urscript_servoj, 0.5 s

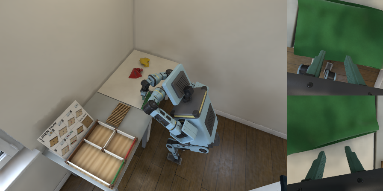R joints 132 14 -90 79 97 -93 -119, 570 -40 872, 0 0 -100, -7 100 0, 43. L joints 151 4 -104 107 -81 75 104, 428 -49 871, 22 2 -97, 7 -100 0, 44. Torso joints 282. Base. Camera 143 949 2191, 26 -59 -77, -89 -45 4
servoj([2.3072, 0.2489, -1.5709, 1.3720, 1.6893, -1.6236, -2.0828]) # right
rq_move(155) # right
servoj([2.6300, 0.0655, -1.8097, 1.8676, -1.4105, 1.3101, 1.8212]) # left
rq_move(154) # left
set_torso([0.282])
set_base([0.000, 0.000, 0.0000])

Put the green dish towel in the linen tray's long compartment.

servoj([2.3080, 0.2485, -1.5714, 1.3728, 1.6893, -1.6252, -2.0824]) # right
servoj([2.6299, 0.0647, -1.8092, 1.8670, -1.4100, 1.3104, 1.8197]) # left
set_base([0.000, -0.033, 0.0001])
